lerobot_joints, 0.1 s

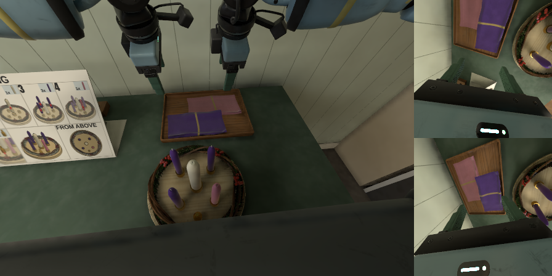R joints 139 25 -101 93 -84 82 -22, 562 -96 280, 30 0 -95, -95 1 -30, 80. L joints 139 23 -100 92 95 -82 -22, 562 80 280, 30 -1 -95, -95 1 -30, 80. Torso joints 419. Base. Head -6 54. Camera 180 -7 517, 58 -6 -81, -10 -99 0
{"right_j1.pos": 139.4, "right_j2.pos": 24.9, "right_j3.pos": -100.9, "right_j4.pos": 93.4, "right_j5.pos": -84.5, "right_j6.pos": 81.7, "right_j7.pos": -22.1, "right_grip.pos": 72, "left_j1.pos": 138.5, "left_j2.pos": 22.7, "left_j3.pos": -99.8, "left_j4.pos": 91.8, "left_j5.pos": 95.3, "left_j6.pos": -82.0, "left_j7.pos": -22.1, "left_grip.pos": 72, "t1.pos": 419.4, "forward.pos": 0.0, "left.pos": 0.0, "turn_left.pos": 0.0, "pan.pos": -5.8, "tilt.pos": 54.3}

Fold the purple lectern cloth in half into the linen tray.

{"right_j1.pos": 141.1, "right_j2.pos": 24.2, "right_j3.pos": -99.6, "right_j4.pos": 90.9, "right_j5.pos": -82.4, "right_j6.pos": 83.9, "right_j7.pos": -24.0, "right_grip.pos": 72, "left_j1.pos": 141.4, "left_j2.pos": 22.1, "left_j3.pos": -99.8, "left_j4.pos": 89.9, "left_j5.pos": 98.1, "left_j6.pos": -83.3, "left_j7.pos": -23.8, "left_grip.pos": 72, "t1.pos": 417.5, "forward.pos": 0.0, "left.pos": 0.1, "turn_left.pos": 0.0, "pan.pos": -5.8, "tilt.pos": 54.3}
